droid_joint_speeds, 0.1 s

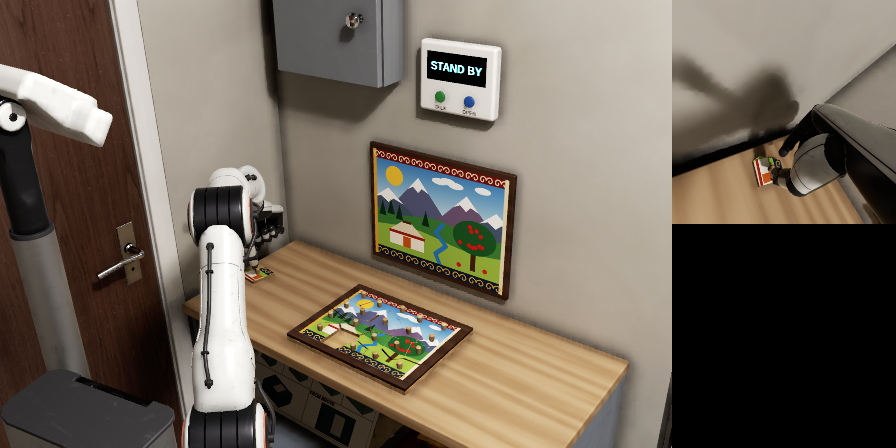R joints -31 39 73 -18 33 4, 739 415 62, 5 1 -100, 90 42 5, 10, tips 21 44 177, 22 89 178, 9 62 105, -14 57 94, -30 55 85. Torso joints 435. Base. Camera -583 -567 952, 78 44 -45, 47 -88 -5

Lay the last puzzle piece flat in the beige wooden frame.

[0.01, 0.04, -0.06, 0.10, 0.06, -0.17, 0.93, 0.000, 0.000, 0.000, 0.000, 0.000, 0.000, 0.000, 0.000, 0.000, 0.000, 0.000, 0.000, 0.000, 0.000, 0.000, 0.000, 0.000, 0.000, 0.00]
